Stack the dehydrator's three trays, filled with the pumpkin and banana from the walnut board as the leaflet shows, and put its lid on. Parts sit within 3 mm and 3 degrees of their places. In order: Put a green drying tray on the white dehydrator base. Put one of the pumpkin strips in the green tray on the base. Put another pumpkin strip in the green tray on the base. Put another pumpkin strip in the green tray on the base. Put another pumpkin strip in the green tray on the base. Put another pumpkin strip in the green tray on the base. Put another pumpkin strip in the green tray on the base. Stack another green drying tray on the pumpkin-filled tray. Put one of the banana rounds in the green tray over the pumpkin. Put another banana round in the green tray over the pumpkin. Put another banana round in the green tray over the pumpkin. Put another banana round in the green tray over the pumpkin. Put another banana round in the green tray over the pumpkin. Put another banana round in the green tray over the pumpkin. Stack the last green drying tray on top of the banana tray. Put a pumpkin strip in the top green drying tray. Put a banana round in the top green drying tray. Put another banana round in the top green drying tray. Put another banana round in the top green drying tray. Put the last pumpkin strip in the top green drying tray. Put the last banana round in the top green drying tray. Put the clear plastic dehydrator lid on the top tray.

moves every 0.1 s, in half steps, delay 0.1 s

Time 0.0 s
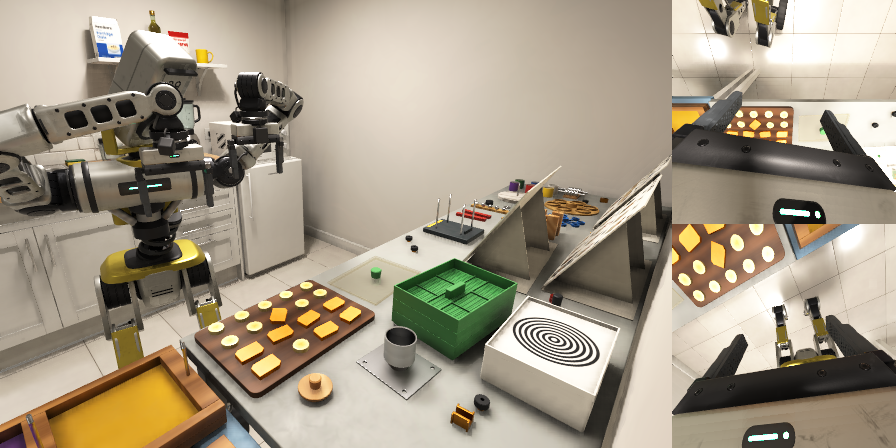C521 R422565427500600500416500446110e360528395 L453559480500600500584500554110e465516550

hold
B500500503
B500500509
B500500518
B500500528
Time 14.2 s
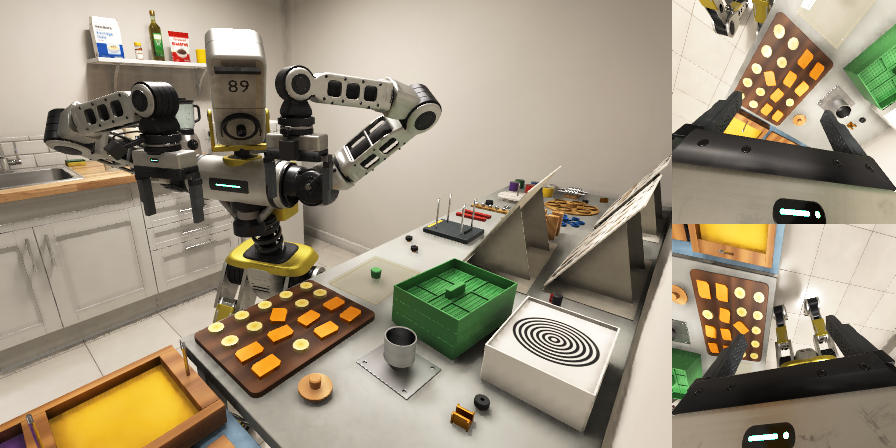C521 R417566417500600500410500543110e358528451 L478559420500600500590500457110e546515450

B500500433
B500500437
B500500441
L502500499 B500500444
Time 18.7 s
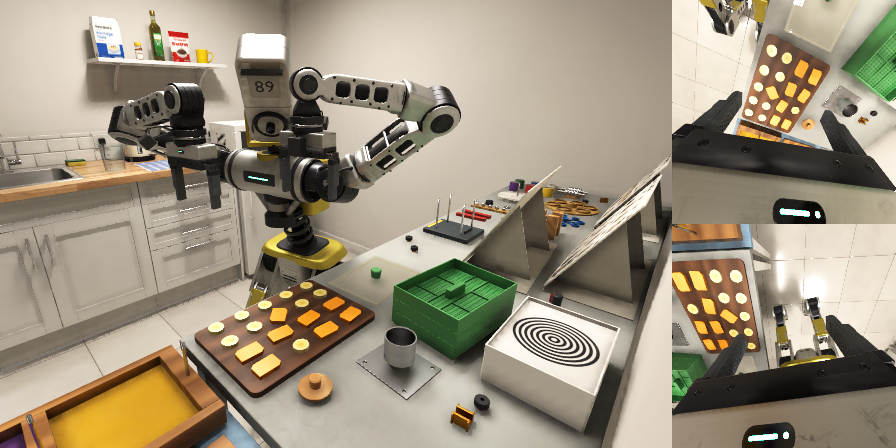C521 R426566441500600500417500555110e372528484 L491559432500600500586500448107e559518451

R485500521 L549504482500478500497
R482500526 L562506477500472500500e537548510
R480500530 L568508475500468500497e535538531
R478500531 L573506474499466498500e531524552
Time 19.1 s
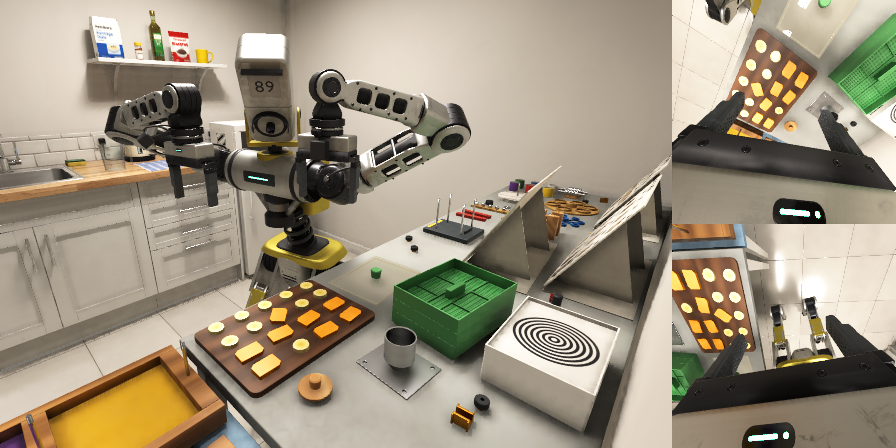C521 R423566445500600500417500555110e367528488 L503560428499600500594501465101e567527453

R478500531 L574504473499464498497e521508566
R478500531 L574504473499464498500e511492576
R478500531 L576504471499466498497e507492567
R478500531 L574506473499466498500
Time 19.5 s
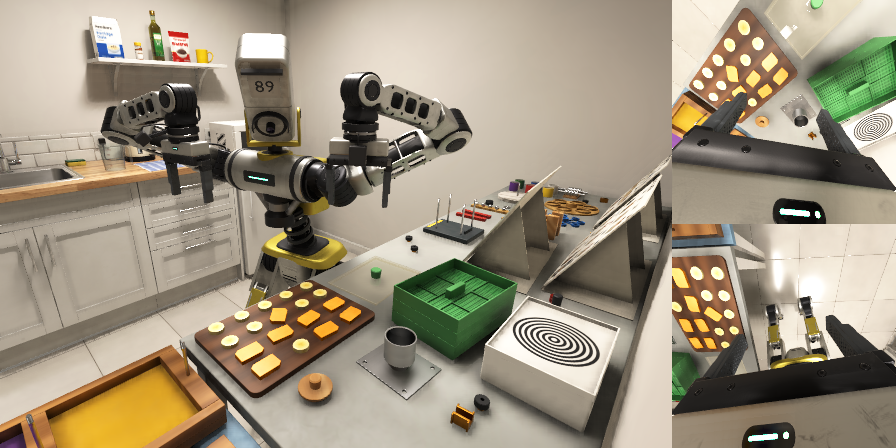C521 R418566452500600500417500555110e362529494 L519561422499600500600501491095e570528468

R479500528 L576506471500466497497
R479500528 L576506471502466499500e503506528
R479500528 L576504471499464498497
R478500531e482492536 L574504473499464498500
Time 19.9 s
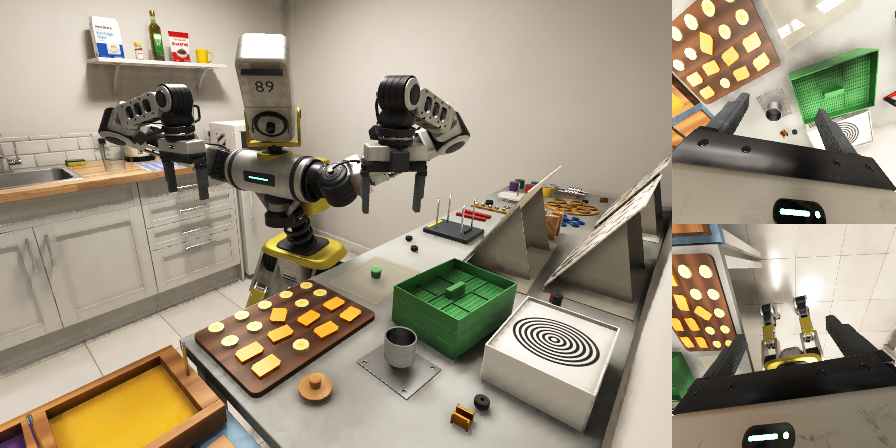C521 R413566459500600500417500555110e357530499 L535563416499600501599500517089e572530474

R478500531e483482545 L576504471499466498497
R480500530 L576506471499466498500
R480500530 L574504473499466498497
R479500528 L573504474499466498500
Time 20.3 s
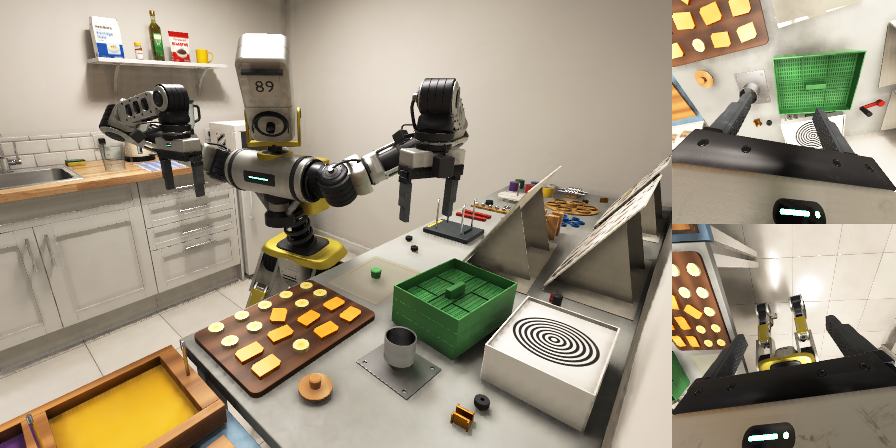C521 R409566465500600500417500555110e353528508 L551564410499600500591500541083e572531475

R479500528 L570504473499466498500
R480500527 L565506474499468498500
R483500525 L558506477499474498497
R489500518 L541504485499482498500
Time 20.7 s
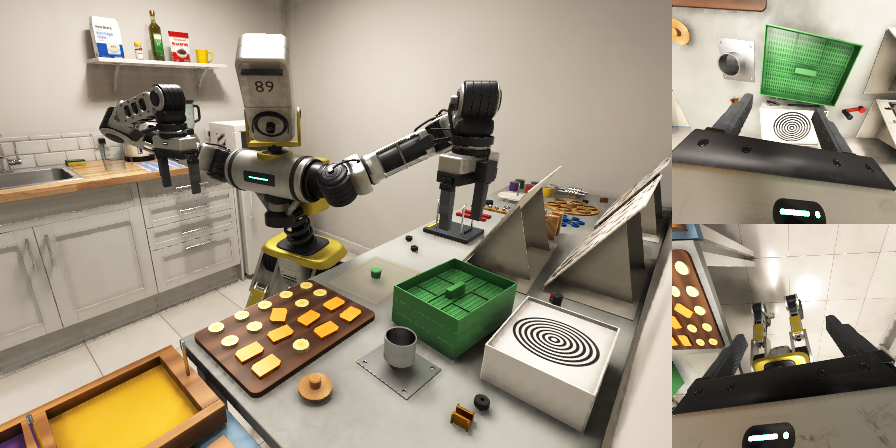C521 R404566471500600500417500555110e349530513 L565565405500600500579500561080e572530474

R493498510 L524502492502488499500
Re500494507 L509500496
hold
L500500500
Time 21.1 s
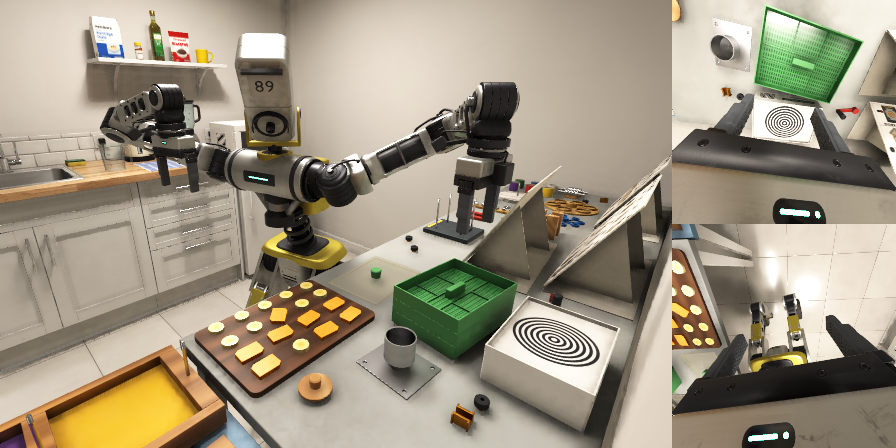C521 R404565472500600500417500555110e349530515 L568565403500600501576500565080e572530472

hold
hold
L501502502498496501500
L501506502498492501497
L501510504500484500507
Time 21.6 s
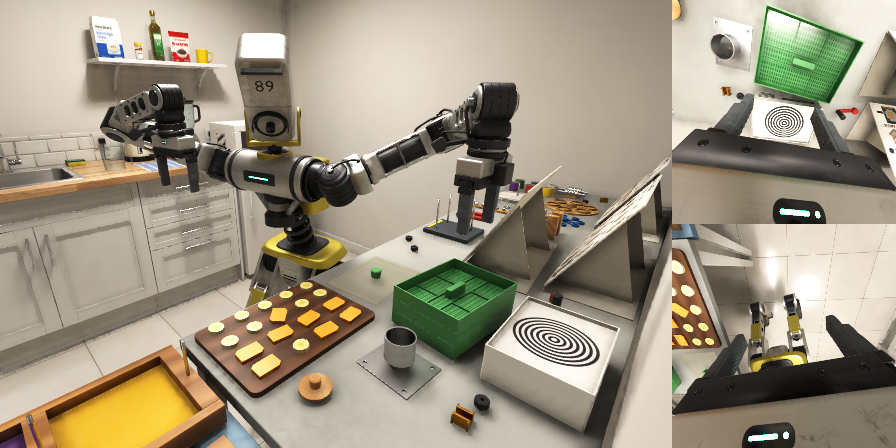C521 R404565472500600500417500555110e349530515 L568566404500600500574500568077e572530473

L499516506500478500497
L499520508500472500500
L501522512500468500497
L501522512500466500500
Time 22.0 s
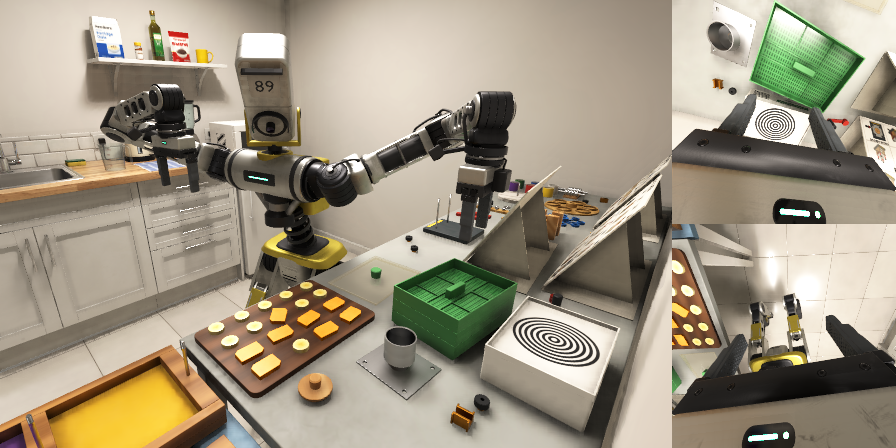C521 R404565472500600500417500555110e349530515 L568570405500600500558500581071e572530476

L498522511500468500497
L501522512500468500500
L501522512500466500497e492490516
L500522510500466500500
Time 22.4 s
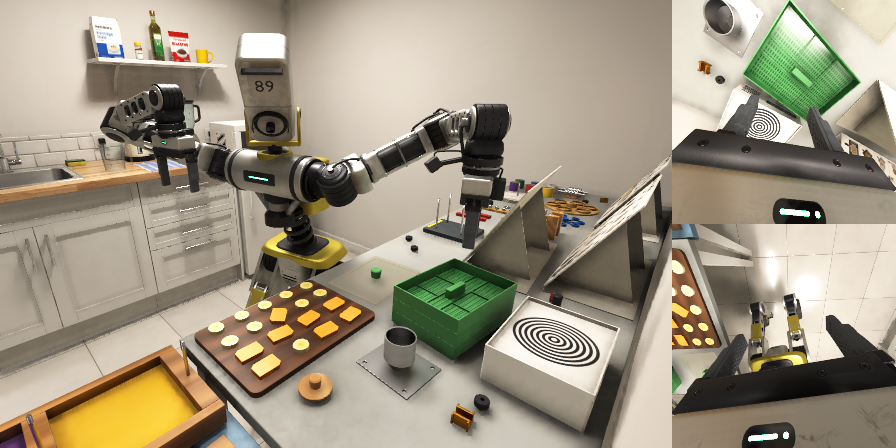C521 R404565472500600500417500555110e349530515 L568575408500600500536500593065e571529480

L498522511500468500497e502506513
R500500500 L500522510500468500500e511522512
L501524512500466500497e513526511
L501524512500466500500
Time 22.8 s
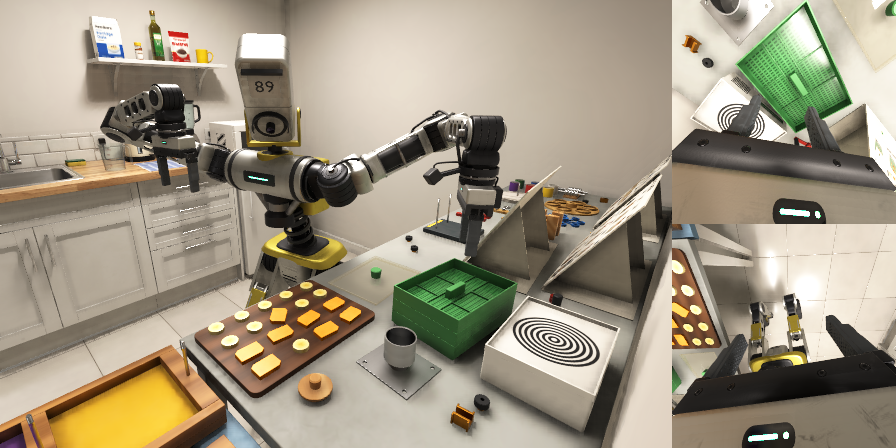C521 R404565472500600500417500555110e349530515 L568580410500600500512500599059e572532482

L501522512500468500497
L501522512500468500500e503512510
L501522512502466499497e509524508
L500524510500466500500
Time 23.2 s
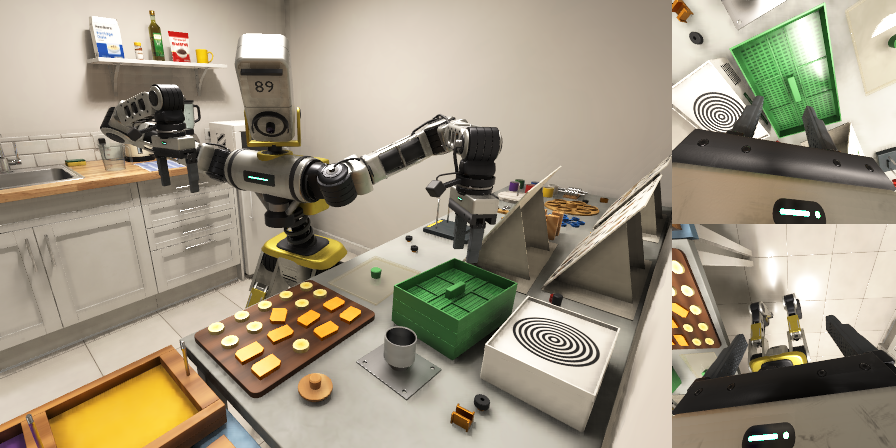C521 R404566473500600500417500555110e349530515 L569585413500600500486500599053e573535485

L500522510500468500497
L499522513500468500500e503512510
L500522510500468500497e508526511
L502524509500466500500
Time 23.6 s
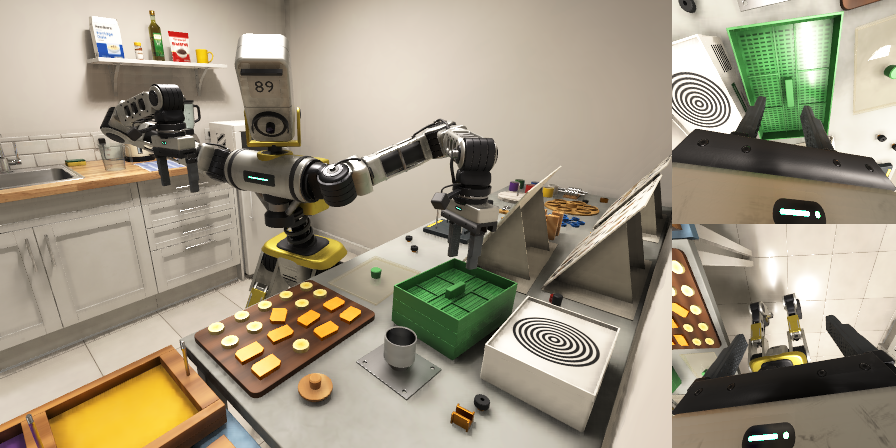C521 R404566472500600500417500555110e349530515 L569590415500600500462500593047e574538487

L500522510500468500500
L501518512499470498500e498502511
L502516509500474500497e504514509
L499514506500482500507
